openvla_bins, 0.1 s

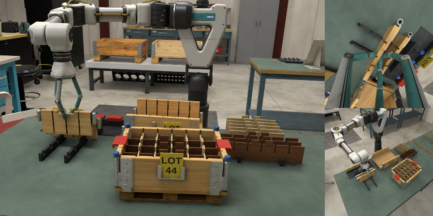R -350 29 1128, -2 95 31, 12 -31 94, 6, tips 0 -13 197, 4 7 196, -3 7 196. Base. Camera 507, 2 -95 -31

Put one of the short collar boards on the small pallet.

129 110 122 128 128 128 54 128 127 129 128 128 128 128 128 128 128 128 128
